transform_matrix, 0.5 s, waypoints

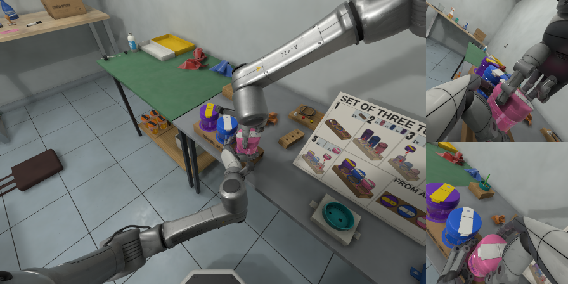R 581 -132 128, -2 0 -100, 86 -51 -2, 76, tips 11 5 134, 26 97 135, 7 97 136, -11 47 60. L 581 -127 76, 67 -68 -29, -72 -70 0, 85, tips 10 0 134, 26 -102 136, 7 -101 136, -11 -43 71. Base. Camera 134 -1 607, 66 0 -75, 0 -100 0
right matrix: 0.510 0.860 -0.017 0.581 0.860 -0.510 0.002 -0.132 -0.007 -0.016 -1.000 0.128; gripper: 0.076; thumb: 0.011 0.005 0.134; index: 0.026 0.097 0.135; middle: 0.007 0.097 0.136; ring: -0.011 0.047 0.060
left matrix: 0.204 -0.717 0.667 0.581 -0.211 -0.697 -0.685 -0.127 0.956 -0.001 -0.293 0.076; gripper: 0.085; thumb: 0.010 0.000 0.134; index: 0.026 -0.102 0.136; middle: 0.007 -0.101 0.136; ring: -0.011 -0.043 0.071
base: 0.000 0.000 0.000

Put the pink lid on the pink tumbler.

right matrix: 0.511 0.860 -0.016 0.583 0.860 -0.511 -0.001 -0.133 -0.009 -0.013 -1.000 0.126; gripper: 0.061; thumb: 0.011 0.030 0.132; index: 0.024 0.083 0.135; middle: 0.008 0.085 0.134; ring: -0.011 0.046 0.060
left matrix: 0.205 -0.717 0.667 0.582 -0.211 -0.697 -0.685 -0.129 0.956 -0.001 -0.294 0.075; gripper: 0.080; thumb: 0.011 -0.003 0.134; index: 0.026 -0.097 0.136; middle: 0.007 -0.096 0.136
base: 0.000 0.000 0.001
